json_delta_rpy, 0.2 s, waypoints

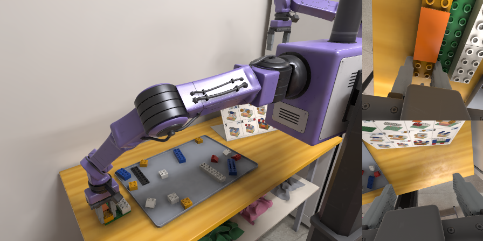R 493 -281 474, 0 0 -100, 0 -100 0, 94. L 286 661 26, 0 1 -100, 17 -99 -1, 31. Base. Camera -330 700 640, 80 -42 -43, -47 -88 -2

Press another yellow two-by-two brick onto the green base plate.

{"right": {"position": {"x": 2.1, "y": 3.4, "z": 0.0}, "rotation": {"roll": -0.1, "pitch": 0.2, "yaw": 0.0}}, "left": {"position": {"x": -0.3, "y": 0.3, "z": -11.2}, "rotation": {"roll": -0.5, "pitch": 0.4, "yaw": -0.1}, "grip": 0.00}}
